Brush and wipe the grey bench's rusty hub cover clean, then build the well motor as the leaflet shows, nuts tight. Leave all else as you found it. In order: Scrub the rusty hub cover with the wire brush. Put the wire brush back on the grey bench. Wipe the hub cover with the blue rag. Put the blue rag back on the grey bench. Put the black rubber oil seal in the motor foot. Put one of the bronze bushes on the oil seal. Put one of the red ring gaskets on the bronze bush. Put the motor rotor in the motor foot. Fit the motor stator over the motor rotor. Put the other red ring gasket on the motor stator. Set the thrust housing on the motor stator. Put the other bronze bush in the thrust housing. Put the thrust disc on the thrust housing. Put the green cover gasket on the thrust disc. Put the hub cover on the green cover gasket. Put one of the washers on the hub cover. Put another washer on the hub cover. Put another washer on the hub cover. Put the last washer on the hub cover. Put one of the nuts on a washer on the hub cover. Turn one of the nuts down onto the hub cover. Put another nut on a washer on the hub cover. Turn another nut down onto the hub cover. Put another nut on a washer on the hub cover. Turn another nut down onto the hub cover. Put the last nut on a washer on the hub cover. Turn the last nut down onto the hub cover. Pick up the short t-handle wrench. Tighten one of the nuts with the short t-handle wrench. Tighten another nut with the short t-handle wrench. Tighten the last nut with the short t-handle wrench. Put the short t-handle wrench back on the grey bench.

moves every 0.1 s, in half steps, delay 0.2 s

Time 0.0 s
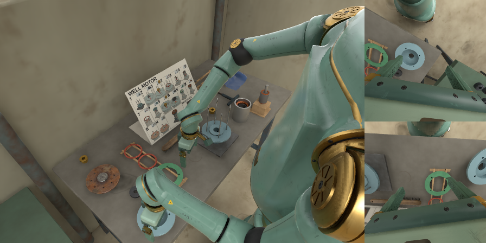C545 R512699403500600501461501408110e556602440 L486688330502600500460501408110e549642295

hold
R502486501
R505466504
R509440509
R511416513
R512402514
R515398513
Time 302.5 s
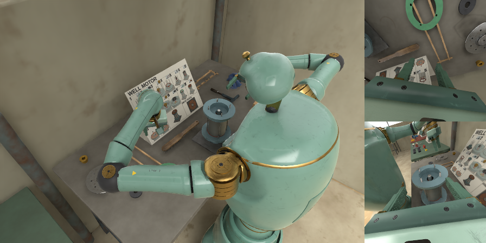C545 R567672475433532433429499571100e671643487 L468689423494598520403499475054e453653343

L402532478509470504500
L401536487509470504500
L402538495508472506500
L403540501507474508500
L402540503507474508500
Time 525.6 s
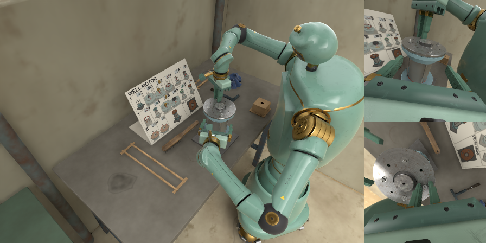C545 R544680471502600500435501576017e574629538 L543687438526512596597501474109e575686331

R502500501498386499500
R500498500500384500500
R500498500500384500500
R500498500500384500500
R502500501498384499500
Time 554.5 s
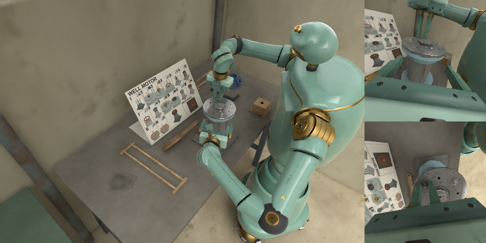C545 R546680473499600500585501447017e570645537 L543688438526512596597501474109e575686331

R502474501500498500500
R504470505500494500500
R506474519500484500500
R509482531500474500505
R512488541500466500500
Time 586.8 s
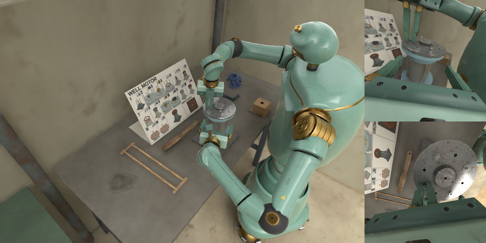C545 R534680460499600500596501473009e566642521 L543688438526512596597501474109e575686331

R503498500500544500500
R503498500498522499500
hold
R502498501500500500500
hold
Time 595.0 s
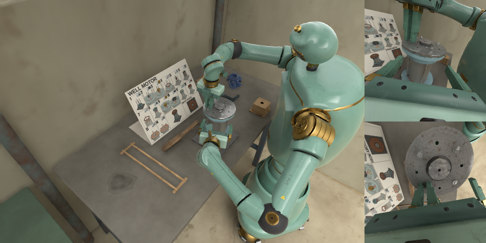C545 R534680459499600500582501443009e566643521 L543688438526512596597501474109e575686331

hold
R502500501500496500500
R501500498500482500500e500504497
R501500498500460500500
R501498498500434500500
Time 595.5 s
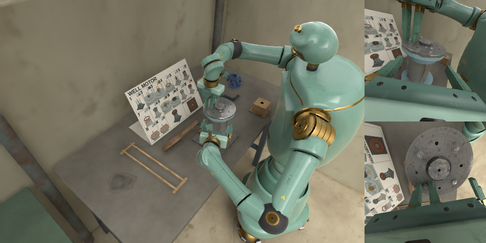C545 R534680460499600500584501445017e566643521 L543688438526512596597501474109e575686331

R502498501500414500500
R502498501500398500500
R500498500500388500500
R500498500500384500500
R500498500500384500500
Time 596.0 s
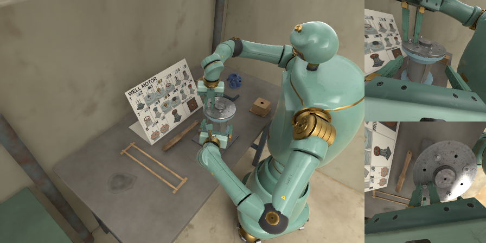C545 R534680460499600499599501513017e566638522 L543688438526512596597501474109e575686331

R502498501500384500500
R502498501498384499500e503486502
R500498500498384499500
R500500500500384500500
R500498500499384502500
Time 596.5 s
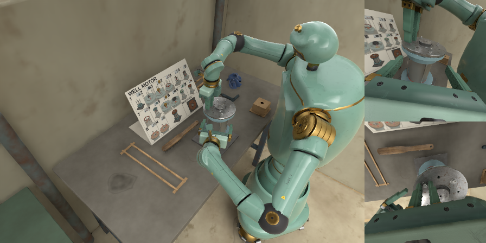C545 R532680459501600499538501592017e567633522 L543687438526512596597501474109e575686331

R503498500500384500500
R502498501500384500500
R500500500500384500500
R500498500498384499500
R503498500498384499500
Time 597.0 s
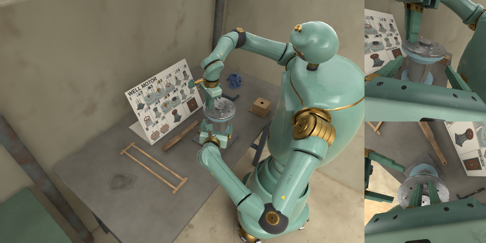C545 R533680457502600500439501579017e568627521 L543688438526512596597501474109e575686331

R502498501500384500500e502496501
R500500500499384502500e502496501
R500500500498384499500e503490500
R502498501500384500500e504486498
R502500501500384500500
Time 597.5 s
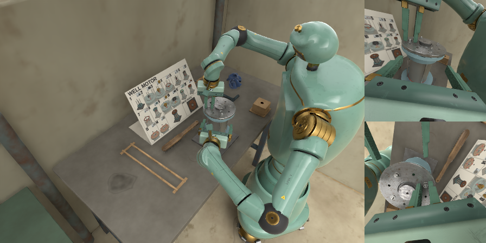C545 R534680457501600501401501486017e569624521 L543687438526512596597501474109e575686331

R501496498500386500500
R503500500500394500500
R500500500500402500500
R499498502500422500500
R502498501500444500496
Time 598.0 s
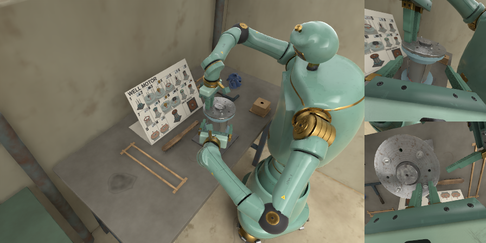C545 R535680457499600501458501409017e570622521 L543688438526512596597501474109e575686331

R503498500500470500500
R501500498500488500496
R500500500
R502500501500502500497
hold
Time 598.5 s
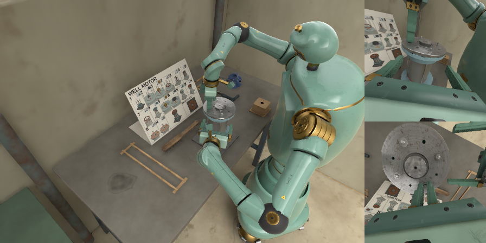C545 R535680458499600501493501400010e570621521 L543688438526512596597501474109e575686331

R502500501500502500500
R500500500500514500500
R500500500500532500500
R500500500500552500500
R500500500500568500500
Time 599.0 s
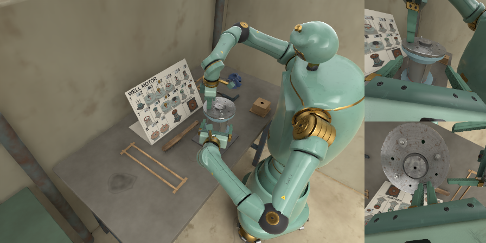C545 R535680458499600501485501401009e570621521 L543687438526512596597501474109e575686331

R502500501500584500500
R502500501500594500500
R502500501500600500500e496514502
R502500501500602500500e495518504
R502498501500604500500
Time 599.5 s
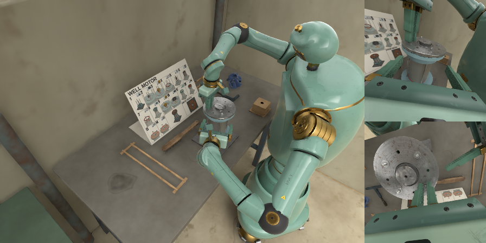C545 R535680457500600501425501434009e569623521 L543688438526512596597501474109e575686331

R502498501500602500500
R502500501500602500500
R502500501500602500500
R503500502500602500500
R503500502500602500500
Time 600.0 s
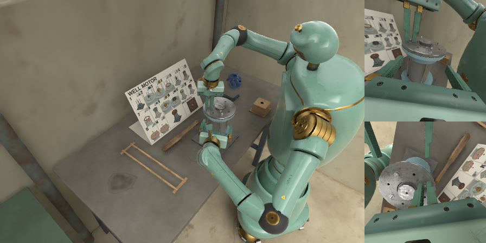C545 R533680456501600501402501521009e569626521 L543688438526512596597501474109e575686331

R504500501501602498500
R504500501501602498500
R504500501500602500500
R504498501500602500500e494520501
R504498501500602500500
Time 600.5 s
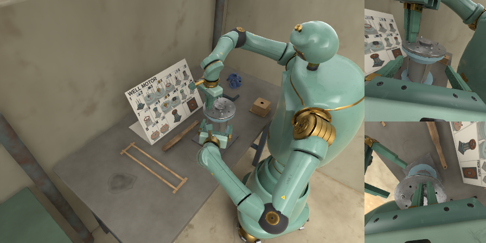C545 R532680457501600500458501591009e568629522 L543688438526512596597501474109e575686331

R504498501501602498500
R504498501501602498500
R504500501500602500500
R503500500500602500500
R503500500500602500500
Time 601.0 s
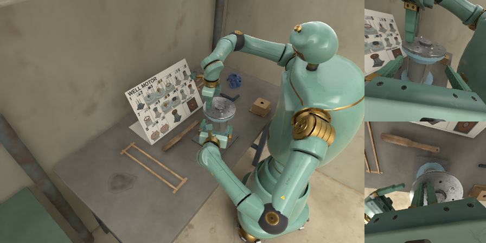C545 R532680459500600499547501588009e567633522 L543687438526512596597501474109e575686331

R503500500500600500500
R503500500500600500500e496526499
R503500500498602499500
R503500500498600499500
R503500500500590500500
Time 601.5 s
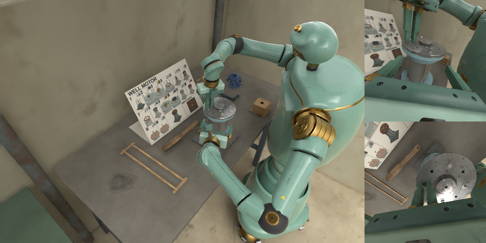C545 R533680460499600499599501516009e566639522 L543688438526512596597501474109e575686331

R503500500500578500500
R501500498500560500500
R501500498500544500500
R501500498500524500500
hold
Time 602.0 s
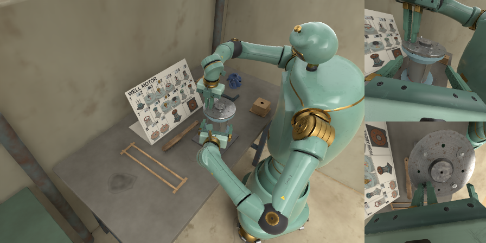C545 R534680460499600500586501449009e566642521 L543687438526512596597501474109e575686331

hold
R501500498498498499508
hold
R500500500500500500500
R502498501
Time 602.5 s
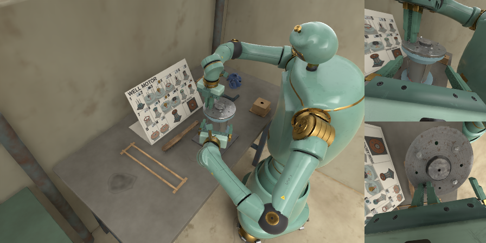C545 R535680459499600500582501443017e565643521 L543688438526512596597501474109e575686331

R502498501500496500500
R502498501500480500500
R500498500500460500500
R503498500500434500500
R503498500499414502500
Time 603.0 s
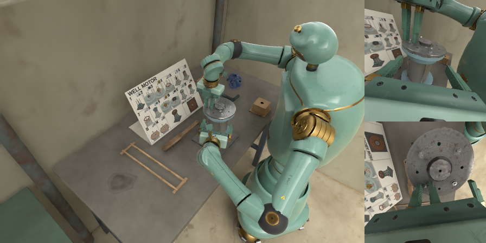C545 R534680460499600500589501455017e566642521 L543688438526512596597501474109e575686331

R502500501500398500500
R500498500500390500500
R500498500500386500500e503484502
R500498500500384500500
R502498501498384499500
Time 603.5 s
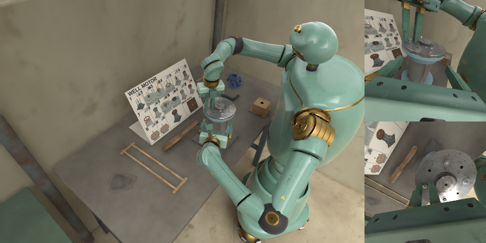C545 R533680459500600499590501543017e566636522 L543687438526512596597501474109e575686331

R502498501498384499500
R502498501500384500500
R500500500500384500500
R501500498500384500500
R501498498499384502500
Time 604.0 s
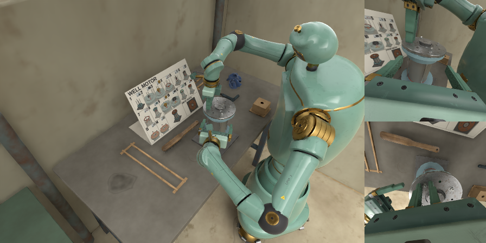C545 R532680458501600500508500600017e567631522 L543688438526512596597501474109e575686331

R502498501497384500500
R500498500498384499500
R500500500500386500500
R501498498500384500500e503492500
R502498501500384500500
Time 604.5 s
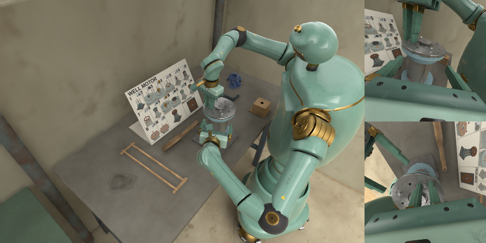C545 R533680457502600500418501557017e569626521 L543688438526512596597501474109e575686331

R502498501500384500500
R500498500500384500500
R501498498500384500500
R501500498498384499500
R502500501500386500500
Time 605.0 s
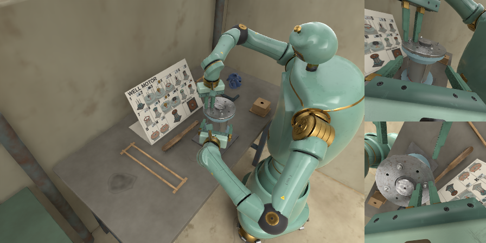C545 R534680457500600502410501457017e569623521 L543687438526512596597501474109e574686331

R500498503500392500500
R502498501500402500500
R501500498500422500500
R501500498500444500496
R500498500500470500500
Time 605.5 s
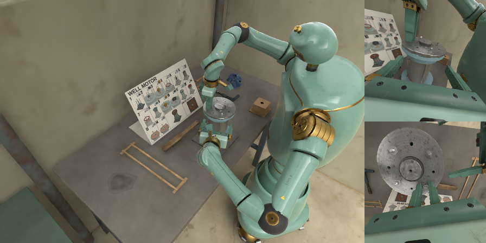C545 R535680458499600501478501402017e570621521 L543687438526512596597501474109e574686331

R502498501500490500496
hold
R502498501500500500497
hold
R502498501500502500500
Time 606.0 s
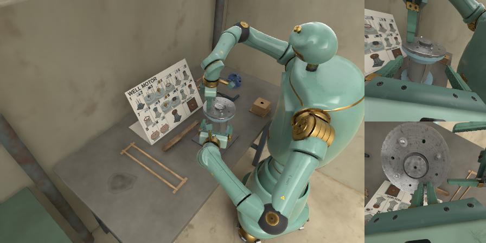C545 R535680458499600501492501400009e570621520 L543688438526512596597501474109e574686331

R502498501500516500500
R502498501500532500500
R502498501500550500500
R503498500500568500500
R502500501500584500500e494510501
R502500501500594500500e496514502
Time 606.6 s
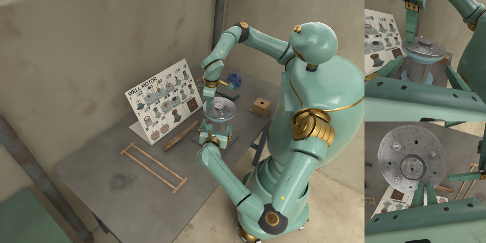C545 R535680458499600501465501406009e570621521 L543688438526512596597501474109e574686331

R502500501500600500500e496512502
R502498501500602500500e497508500
R502498501500602500500e497508500
R502498501500602500500e496514502
R502498501500602500500e496514502
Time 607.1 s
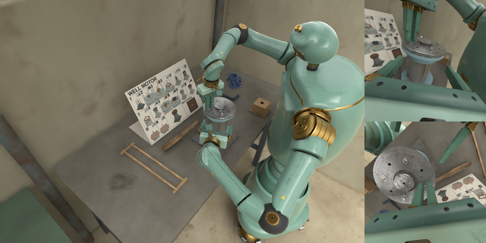C545 R534680457501600501406501466009e569624521 L543688438526512596597501474109e575686331

R502498501500602500500e497508500
R502498501500602500500e497508500
R502498501500602500500
R502498501500602500500
R503498500500602500500
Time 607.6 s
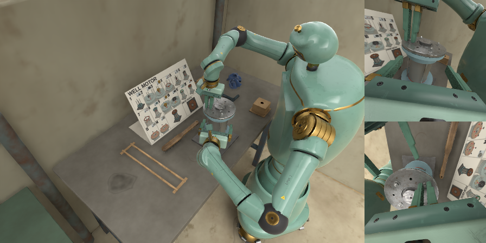C545 R533680457502600500416501554009e568627522 L543688438526512596597501474109e575686331

R503498500500602500500
R503498500500604500500
R502498501500604500500
R502498501500602500500e496520499
R502498501501602498500
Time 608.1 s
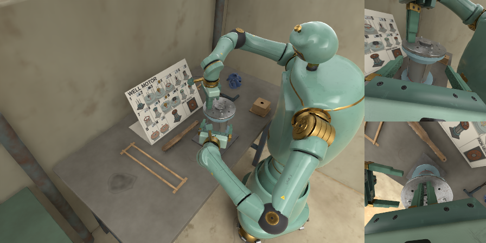C545 R532680458501600499494501600009e568630522 L543688438526512596597501474109e575686331

R502498501500600500500
R503498500500602500500
R503498500500602500500
R503498500500602500500
R503498500500602500500
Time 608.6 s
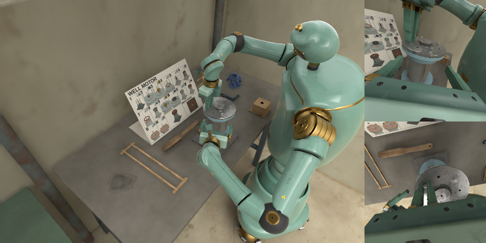C545 R532680459500600499576501565009e567635522 L543688438526512596597501474109e575685331

R503498500500602500500
R503498500500600500500e495524496
R503498500500590500500
R503500500500578500500
R503500500500560500500
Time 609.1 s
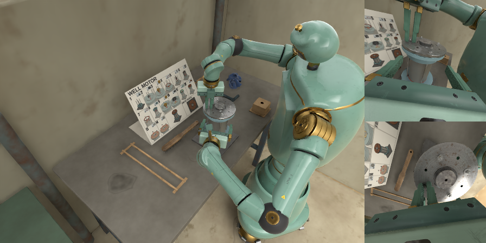C545 R534680460499600500598501481009e566640521 L543688438526512596597501474109e575686331

R503500500498544499500
R503500500498524499500
hold
hold
R503498500500512500500
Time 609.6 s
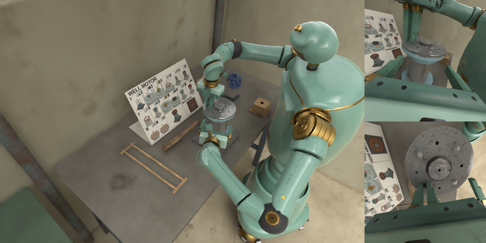C545 R534680459499600500582501443009e566642521 L543688438526512596597501474109e575686331

R503498500500524500500
R503498500500536500500
R503498500500542500500
R503498500500540500500
R501498498500532500500
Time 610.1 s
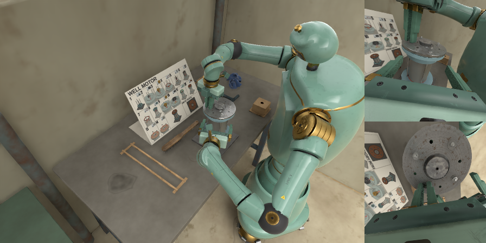C545 R535680459499600500570501428010e566644521 L543688438526512596597501474109e575686331

R501498498500520500505
hold
hold
hold
hold
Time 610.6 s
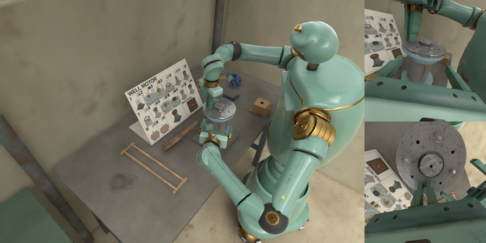C545 R535680459499600500555501416010e565645521 L543688438526512596597501474109e575686331

R503498500500500500514
R503498500500500500507
R500500500500500500496
R499500502500500500495
hold
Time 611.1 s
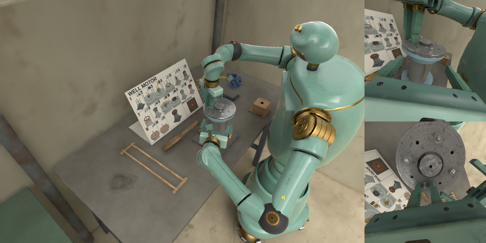C545 R535680459499600501555501416020e565644521 L543688438526512596597501474109e575686331

hold
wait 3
R503492500
R503482500
R502474501500498500500
R501470506500494500500
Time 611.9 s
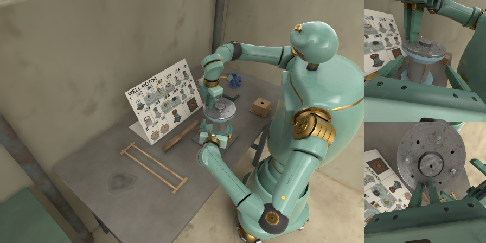C545 R535679459499600501555501416017e565643520 L543688438526512596597501474109e575686331

R505474516500484500500
R510482530500474500505
R512488538500466500500
R512492541500464500497
R512492541500462500500
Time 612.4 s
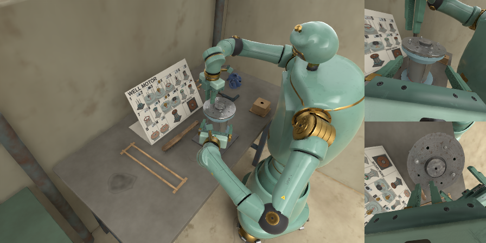C545 R536673465499600500569501427022e567639526 L543688438526512596597501474109e575686331

R512492541501462498500
R511492543501462498500
R512492541500462500500
R514492542500462500500
R513494544500464500500
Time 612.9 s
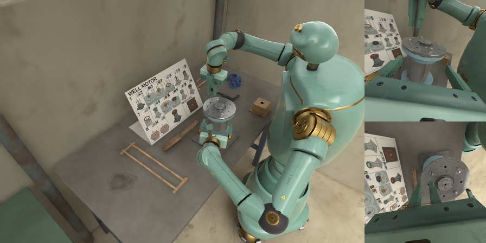C545 R539672476499600500589501455019e571636536 L543688438526512596597501474109e575686331

R513494544501464498500
R513496544501462498500
R512504551500462500500
R514514559500462500500
R512522565500464500500
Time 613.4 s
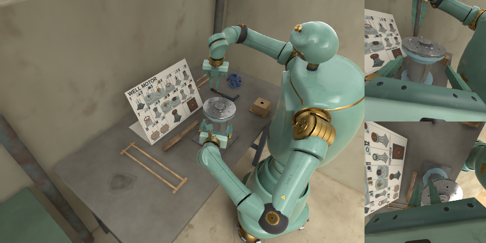C545 R541671488499600499599501488019e577634547 L543688438526512596597501474109e575686331

R511524567500464500500e535516550
R511524567501462498500
R512524565501462498500
R513524567500462500500
R513526567500462500500
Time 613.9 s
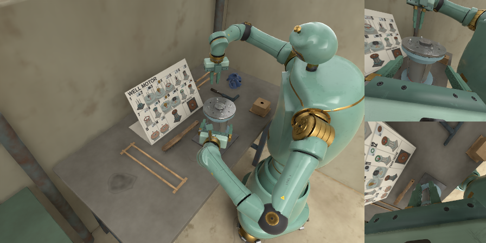C545 R543677505500600499598501522019e587637560 L542687438525512596597501474109e574686331

R512526568500462500500
R511524567502464501500
R512524565502464501500
R512522565500462500500
R511524567500462500500
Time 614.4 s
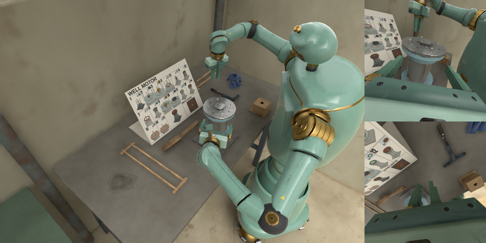C545 R546684522500600499585501553019e599639570 L543687438526512596597501474109e574686331

R511526567500462500500
R512526565501462498500
R512524565502462501500
R512524565502464501500
R513524567500464500500
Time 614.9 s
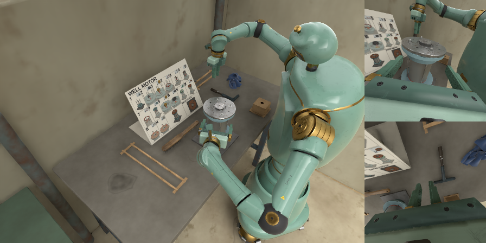C545 R549691539500600499562501579019e611641577 L543688438526512596597501474109e574686331

R511526567500462500500
R505528565500462500500
R486536564502462501500
R465544561502462501500
R450552562500462500500
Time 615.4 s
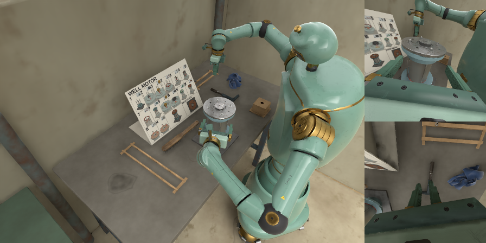C545 R549699556501600499532501595019e619644580 L543687438526512596597501474109e574686331

R441554564500462500500
R441556564502462501500
R441556564502462501500
R441556561502464501500
R442554556500466503500
